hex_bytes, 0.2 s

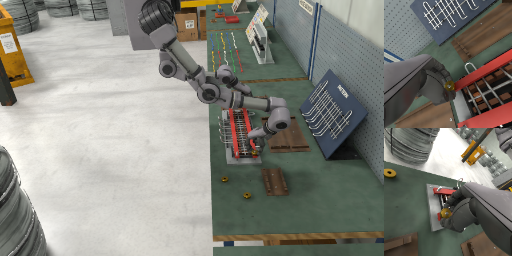R 224 893 1216, 0 100 0, -77 0 64, 24, tips 15 28 124, 22 67 126, 5 67 125, -12 41 59, -27 38 53. L 237 894 1680, 0 100 0, -100 0 -2, 23, tips 15 -27 124, 22 -65 125, 5 -65 125, -11 -40 59, -27 -38 53. Base. Camera 955, -4 52 85, 100 7 0

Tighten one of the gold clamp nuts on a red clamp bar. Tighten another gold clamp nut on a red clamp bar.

80080080080180088EE8E8008008008008008008007E97F87FF8037E97FF8037F17FE8128057EF7EF873EAA8007E67F37F38118088008137FB8008008007FF7FE7F2800800800
